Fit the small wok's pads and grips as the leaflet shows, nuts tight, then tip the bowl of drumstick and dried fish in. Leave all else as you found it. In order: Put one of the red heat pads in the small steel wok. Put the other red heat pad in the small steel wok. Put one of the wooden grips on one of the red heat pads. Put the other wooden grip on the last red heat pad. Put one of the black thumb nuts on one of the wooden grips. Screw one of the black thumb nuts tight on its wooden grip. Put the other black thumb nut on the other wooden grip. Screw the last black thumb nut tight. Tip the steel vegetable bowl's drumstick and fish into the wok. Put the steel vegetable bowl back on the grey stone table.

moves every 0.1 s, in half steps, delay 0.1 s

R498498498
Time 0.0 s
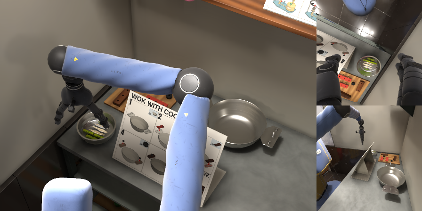C547 R423831540500600500402500520152t500408677i515590678m485590678e519740488

E491490
E470465
E445434
E427413
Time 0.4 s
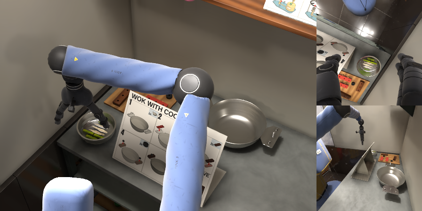C547 R424831540500600500402500520152t500408677i515590678m485590678e520740488

E427413
E445435
hold
hold
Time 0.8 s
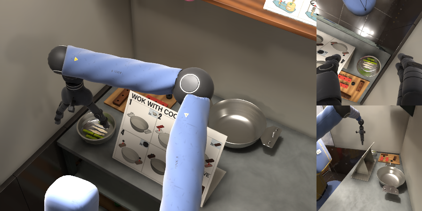C547 R424831540500600500402500520152t500408677i515590678m485590678e519740488

hold
hold
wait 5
Re500500504
R497500499e501498506
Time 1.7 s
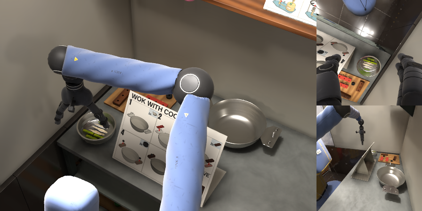C547 R424831540500600500402500520152t500408677i515590678m485590678e519740488

Re502496508
Re503496510
Re503496510
Re504494512
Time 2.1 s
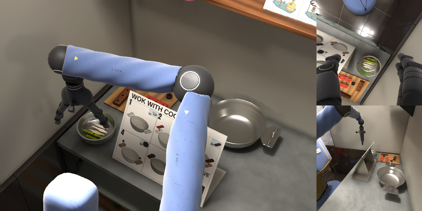C547 R424831540500600500402500520152t500408677i515590678m485590678e520738490

Re504492512
Re504490512
Re504492513
Re504490513
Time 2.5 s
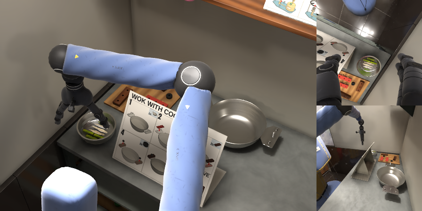C547 R424831540500600500402500520152t500408677i515590678m485590678e521735492

Re503488514
Re503486514
Re503486514
Re503488514
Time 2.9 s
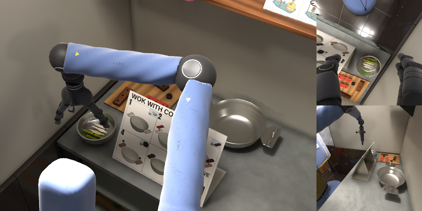C547 R423831540500600500402500520152t500408677i515590678m485590678e521731495

Re503488514
Re503486514
Re503486514
Re502486513
